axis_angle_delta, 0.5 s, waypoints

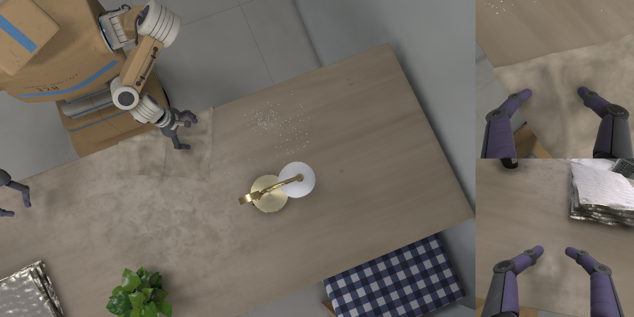R 504 -215 870, 67 3 -74, 17 -98 12, 34, tips 0 -26 146, 0 25 147. L 450 338 766, 25 37 -89, 82 -57 0, 74, tips 0 46 146, 0 -45 147. Camera 772 382 1937, -16 6 -99, 37 93 0

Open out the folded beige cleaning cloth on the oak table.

right position: 0.0 0.1 0.0; gripper: 3.4; index: 0.0 0.0 0.0
left position: 0.2 6.0 -0.1; rotation: 0.71 -0.71 -0.01 1.4; gripper: 7.5; index: 0.0 -0.1 0.0
